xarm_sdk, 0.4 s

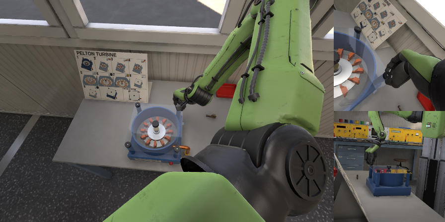R 385 -335 176, -3 0 -100, 97 -23 -3, 16, tips 11 30 124, 24 61 126, 6 61 124, -10 44 55. Base. Head -37 57. Camera 105 -43 758, 43 -33 -84, -61 -80 0
arm.set_servo_cartesian([385.5, -334.6, 175.6, -178.2, 0.6, 76.9])
arm.set_gripper_position(139)
arm.move_thumb(11.5, 30.3, 123.7)
arm.move_index(24.2, 61.4, 125.6)
arm.move_middle(5.7, 60.5, 124.2)
arm.move_ring(-9.9, 43.6, 55.2)
base.move(0.0, 0.0, 0.0)
head.move(-37.3, 57.3)

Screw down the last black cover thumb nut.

arm.set_servo_cartesian([385.8, -333.4, 174.5, -179.9, 0.1, 70.4])
arm.set_gripper_position(7)
arm.move_thumb(26.9, 59.0, 111.8)
arm.move_index(20.3, 45.4, 118.6)
arm.move_middle(5.5, 49.6, 119.0)
arm.move_ring(-9.9, 43.7, 55.2)
base.move(-0.2, 0.0, 0.0)
